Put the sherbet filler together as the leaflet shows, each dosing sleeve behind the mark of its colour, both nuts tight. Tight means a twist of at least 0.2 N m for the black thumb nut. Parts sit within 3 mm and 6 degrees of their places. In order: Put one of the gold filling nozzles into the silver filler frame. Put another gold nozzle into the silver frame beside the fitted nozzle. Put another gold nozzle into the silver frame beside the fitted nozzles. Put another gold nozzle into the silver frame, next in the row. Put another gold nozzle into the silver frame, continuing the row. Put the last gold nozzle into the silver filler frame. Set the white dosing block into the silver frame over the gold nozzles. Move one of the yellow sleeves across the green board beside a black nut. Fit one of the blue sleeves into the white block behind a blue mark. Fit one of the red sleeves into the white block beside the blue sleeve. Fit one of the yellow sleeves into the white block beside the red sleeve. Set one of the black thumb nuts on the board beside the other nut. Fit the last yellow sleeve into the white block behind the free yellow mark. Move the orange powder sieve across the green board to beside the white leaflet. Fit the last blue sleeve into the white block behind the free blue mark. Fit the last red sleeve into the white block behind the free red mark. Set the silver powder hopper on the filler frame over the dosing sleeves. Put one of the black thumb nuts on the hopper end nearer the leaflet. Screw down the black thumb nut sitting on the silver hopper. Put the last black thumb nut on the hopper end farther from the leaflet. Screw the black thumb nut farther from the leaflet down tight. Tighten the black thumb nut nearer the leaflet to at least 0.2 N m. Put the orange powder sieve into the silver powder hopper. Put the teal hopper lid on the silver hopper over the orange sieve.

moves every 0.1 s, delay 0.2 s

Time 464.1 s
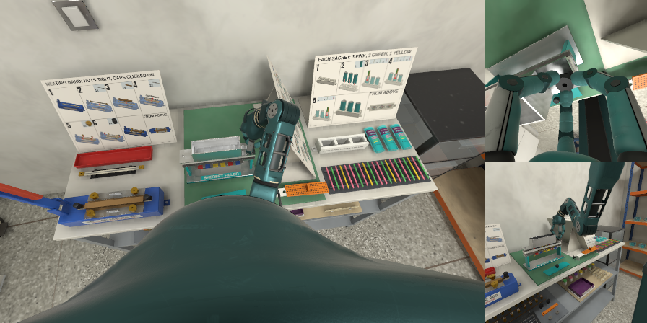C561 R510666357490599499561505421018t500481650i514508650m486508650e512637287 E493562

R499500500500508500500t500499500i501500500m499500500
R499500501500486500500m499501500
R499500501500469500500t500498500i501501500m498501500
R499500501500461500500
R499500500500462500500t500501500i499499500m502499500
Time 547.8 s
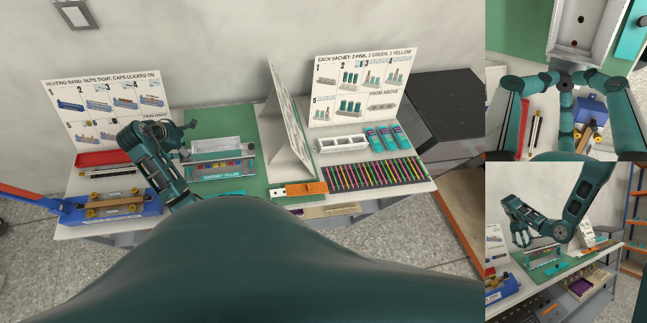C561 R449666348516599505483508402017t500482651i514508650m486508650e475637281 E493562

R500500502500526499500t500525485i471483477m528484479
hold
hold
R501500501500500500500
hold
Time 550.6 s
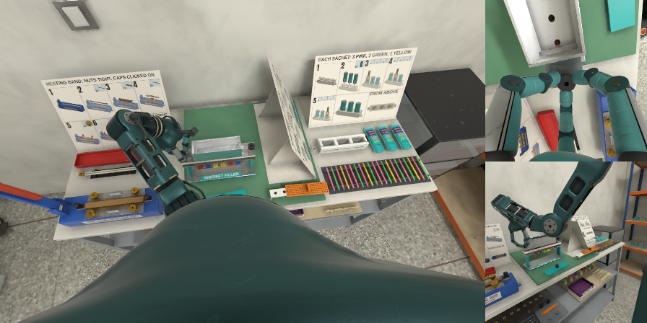C561 R449666348516599498440508421018t500483651i515509651m486508650e470631287 E493562

R500500499500467500500t500499500i501501500m499501500
R501500498500458500500t500498500i501501500m499501500
R501500498500460500500t500500501i498499499m501500500
R501500499501475501500t500510496i486492493m512493494
R500500500501493501500t500520490i475486485m523487486
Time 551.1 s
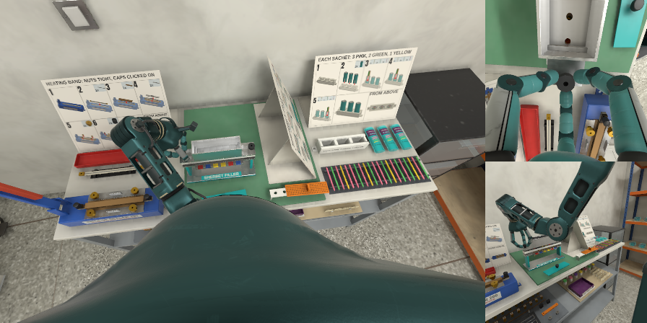C561 R449666348517599504477508403023t500479651i518510651m484509650e474635283 E493562

R499500501500515500500t500527484i469482477m530482477
R499501502499532500500i471483478
R498501502500541500500
R499500502500540499500t500519490i478487485m523487485
R499500502500526499500t500506497i492495496m508495496
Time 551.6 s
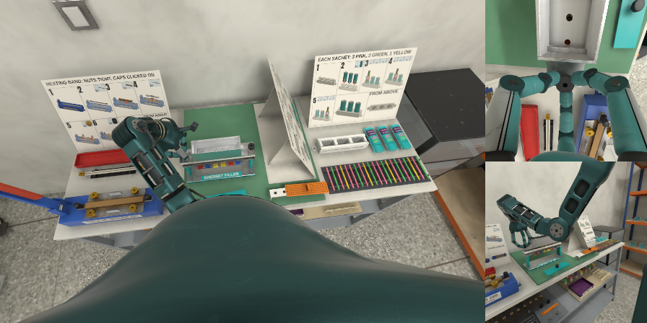C561 R449666348516599501463507407017t500482650i514508650m486508649e474635283 E493562

R499500501500509500500t500499500i500500501m500500501
R499500500500486500500t500498500i501500500m499501500
R500500500500468500500t500499500i501500500m498501500
R500501499500459500500t500499500i501500499
R501500499501460500500t500502500i497498499m502499500
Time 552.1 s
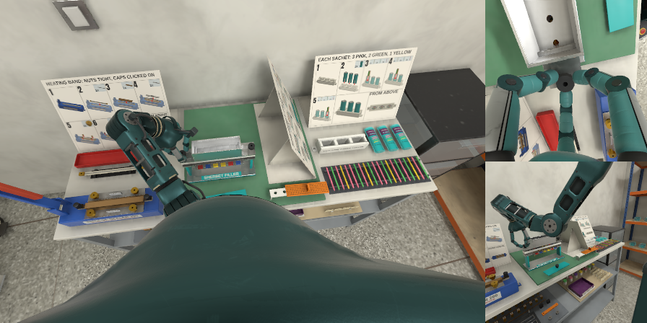C561 R449666348517599499449508414022t500479651i517510651m484509650e470631287 E493562

R501500499501474500500t500513494i483490491m516491492
R501500500500493500500t500523488i472484481m527484482
R500500501500516501500t500525485i469482477m530483478
R500500502500532500500i471483478m528484479
R500500503500541500500
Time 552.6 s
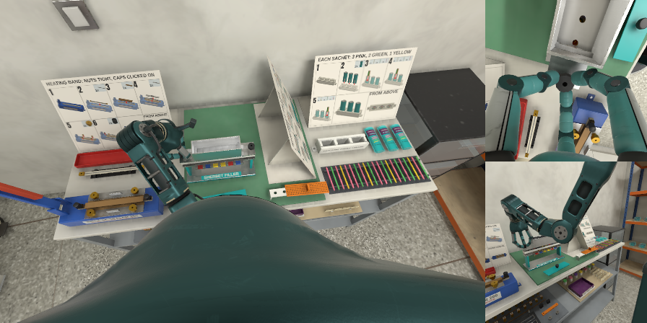C561 R449666348516599506489508401017t500481650i514508650m486508649e476637280 E493562

R501500502500540499500t500519490i478487485m521488486
R501500502500527499500t500506497i492495496m508495496
R501500501500509499500t500499500i501500500m500500501
R501499500500486500500t500498500m499501500
R501499500500468500500t500498500i501500500m499501500
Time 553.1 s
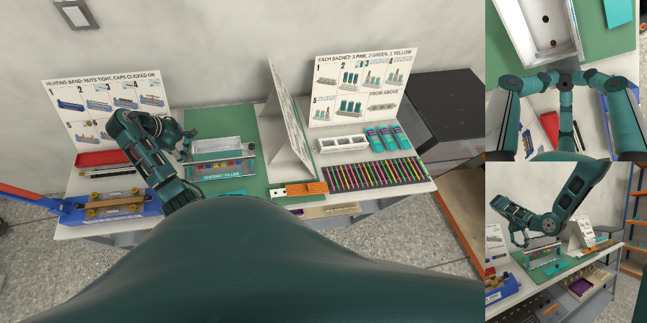C561 R449666348517599497438508422018t500481650i515508650m486508650e470630288 E493562

R501500499500460500500
R501500499501460500500t500501500i498499499m502499500
R501500500501474501500t500512495i484490491m515491492
R500501501500493501500t500522489i472484481m527484482
R500501501500516500500t500522488i472484480m528484480
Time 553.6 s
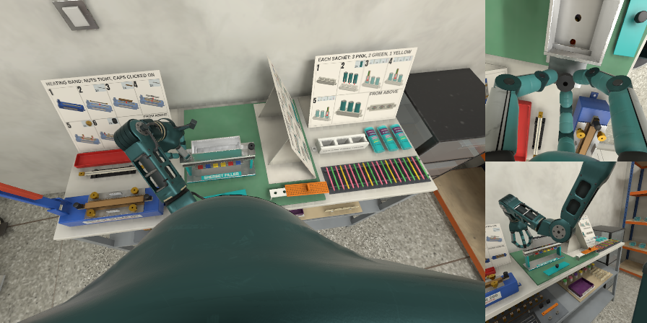C561 R449666348516598506489508401022t500479651i517510651m485509650e475636281 E493562

R500501501500532500500t500515493i479488487m521488487
R500501501500540500500
R500501501499539499500t500511495i483490491m515491491
R500501500499526499500t500504498i494497497m506497497
R501500500500508499500t500500499i500500499m499500500
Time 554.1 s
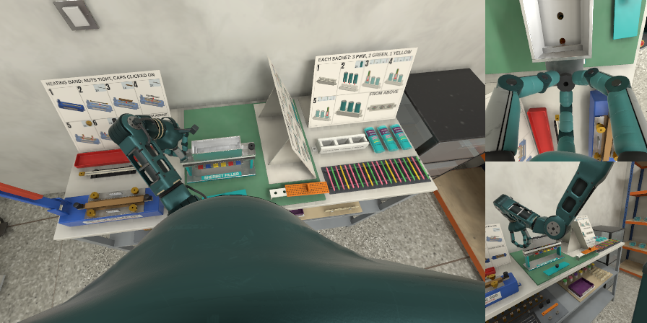C561 R449666348516599500450508414018t500481650i515509650m487508650e472633285 E493562

R501500499500486500500t500499500i501500500
R500500498500468500500t500498500i501501500m499501500
R501500498500458500500t500499500
R501499499500459500500t500499501i499500500
R501499500501474501500t500509497i488493494m512493494
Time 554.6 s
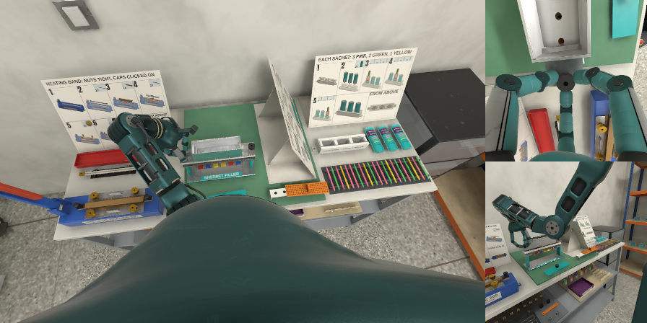C561 R449666348517599501461508408023t500479650i517510651m484509650e472633285 E493562

R500500500501493501500t500518492i477486486m523486486
R500501501500515500500t500521489i474485482m526485482
R500501501499532500500i475486483m525486483
R500501502500541500500t500522488i474485481m527485481
R500501502500540499500t500518490i478487485m522487485
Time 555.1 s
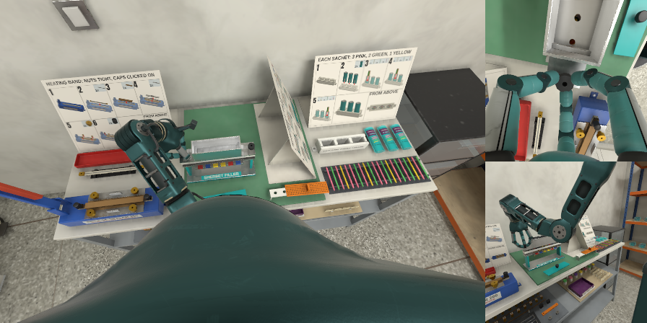C561 R449666348516599504477508403017t500481650i514508650m487508649e476637281 E493562

R501500502500526499500t500506497i492495496m508495496
R501500501500508500500t500499500i501500500m499500500
R501500500500485500500t500499500i501501500m499501500
R501500500500468500500t500498500i501501500m499501500
R501500499500458500500
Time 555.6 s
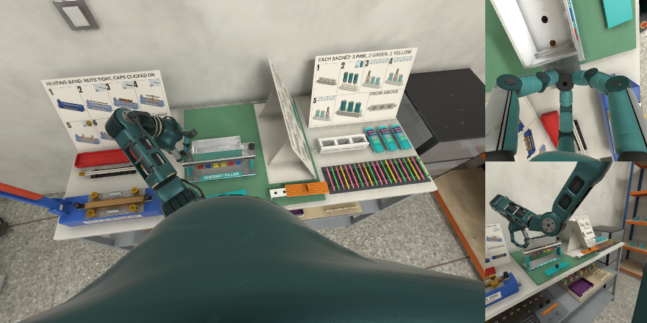C561 R449666348516599497439508421020t500479650i516509650m486508650e469630288 E493562

R501500499500460500500t500500501i498499500m501499501
R501500500500474500500t500512496i484491492m515491493
R500500500500493500500t500522489i473484482m527484482
R500501501500515500500t500524486i470483477m530482476
R500501501500532500500m529483477
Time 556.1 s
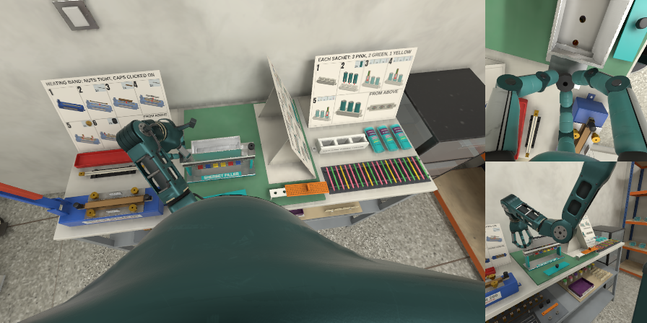C561 R449666348516599506491508401019t500481650i515509650m485509651e476637280 E493562

R501501502500541500500t500517491i477487484m523487484
R501500502500540500500t500514493i480489488m519489488
R501500501500525499500t500515492i479488486m521488486
R501500500500510499500t500518490i475486483m524486483
Rt500521488i472484479m527485479
